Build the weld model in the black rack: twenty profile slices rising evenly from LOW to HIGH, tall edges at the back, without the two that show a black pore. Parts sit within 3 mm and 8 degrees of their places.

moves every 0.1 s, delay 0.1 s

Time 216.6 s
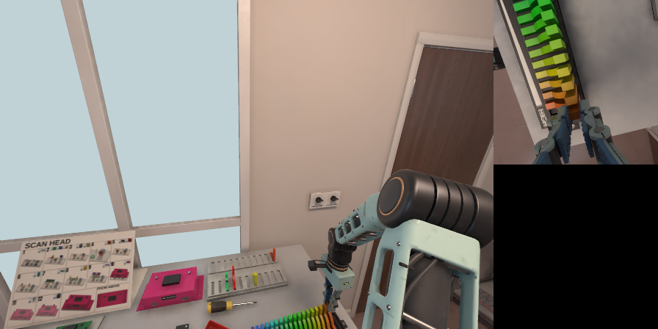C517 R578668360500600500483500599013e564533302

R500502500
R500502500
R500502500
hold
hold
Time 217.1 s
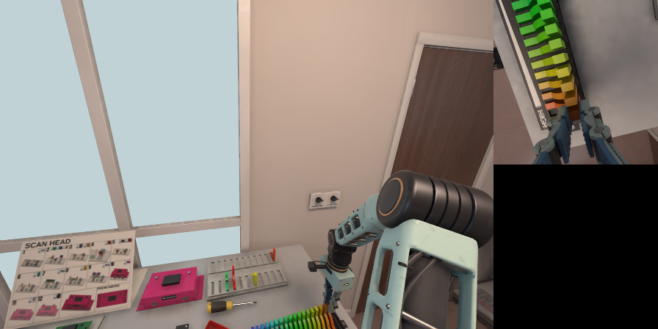C517 R578669360500600500483500599013e564534302

R500501500500500500515
R500501500500500500514
hold
hold
hold
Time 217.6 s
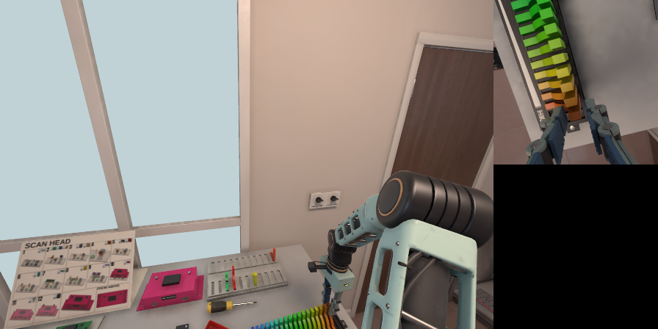C517 R578669360500600500483500599027e564534302

hold
R500494500
R500487500
R500479500
R499475504
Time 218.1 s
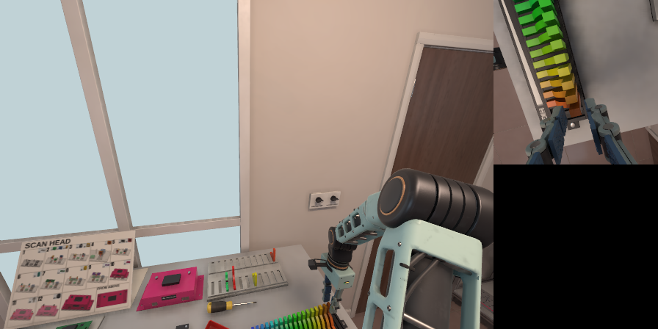C517 R578664360500600500483500599027e563532299

R491478516
R482485529
R476492537
R474498540
R473500540
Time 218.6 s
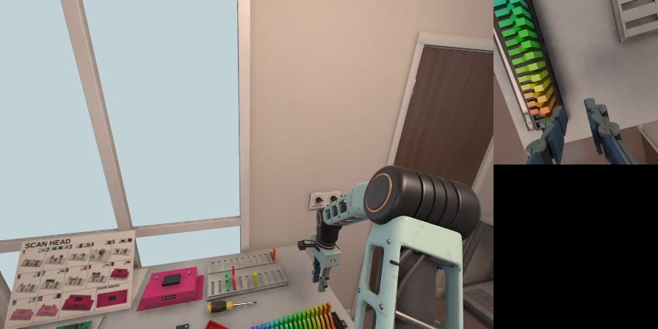C517 R568656375500600500483500599027e559534306

R472500542
R473500542
R474500541501499500500
R474500541
R474501540
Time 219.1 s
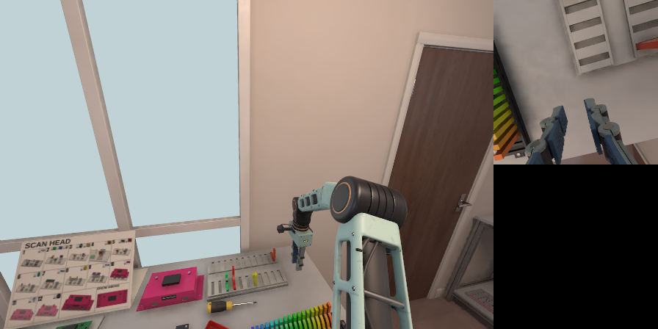C517 R553656398500600499482501598027e554544322

R474501540
R475500540
R474501540
R475505538
R481514530
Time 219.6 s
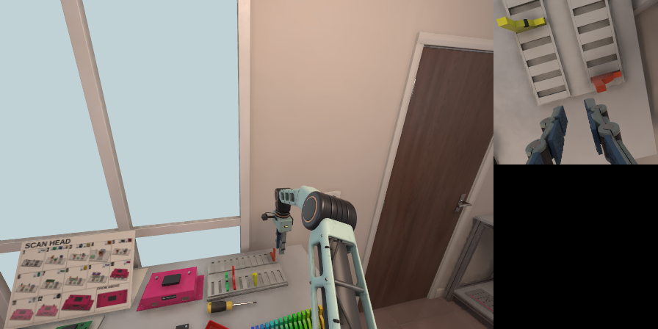C517 R539657420500600499482501598027e545561337

R489522519
R496522509
R499517503
R500511500
R501506500
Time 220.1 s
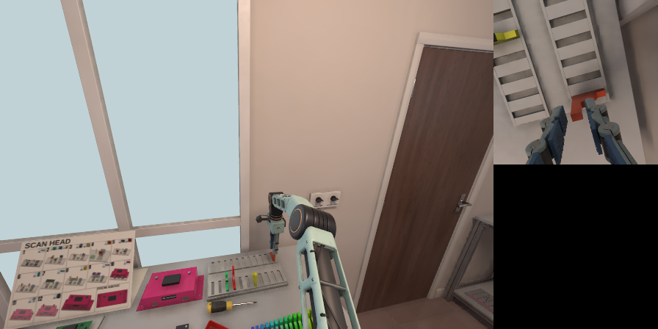C517 R536667425500600500482500598027e542570342

R501503501
hold
R500501500
hold
hold
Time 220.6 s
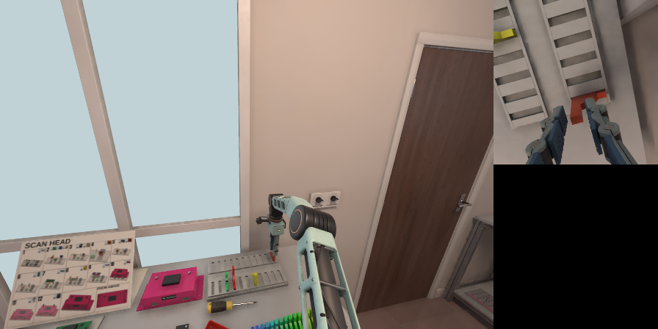C517 R537668425500600500482500598027e542571342

hold
R500500500500500500482
hold
hold
hold
hold
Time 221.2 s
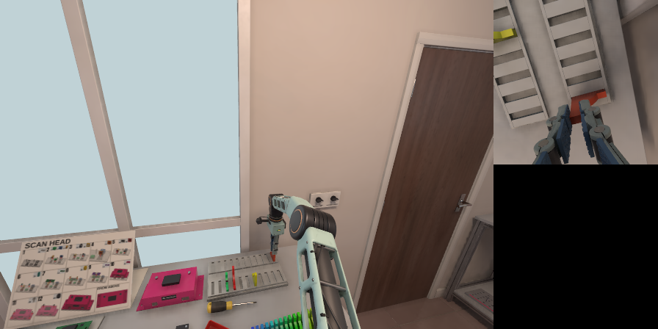C517 R537668425500600500482500598013e542571342

R500500500500500500495
hold
hold
R500494500
R500488500
R500480500500503500500
